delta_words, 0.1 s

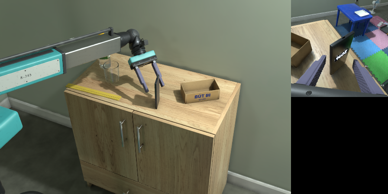R -4 1054 1378, 37 63 -68, -88 1 -47, 72. Camera 1943, -3 63 78, 100 4 0

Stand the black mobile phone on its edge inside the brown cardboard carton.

R right 3 up 2 away 5 tipaway 4 cw 8 tipleft 2 close 7
